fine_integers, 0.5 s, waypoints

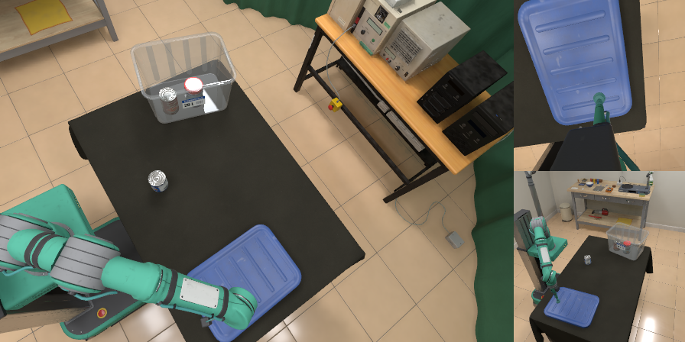R 467 -487 86, 0 0 -100, 0 -100 0, 40. Camera 435 -426 1259, 31 25 -92, 82 -56 13
46731,-48673,8598,-31387,66,33,4000

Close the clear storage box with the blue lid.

46621,-48575,3858,-31407,66,-34,4000
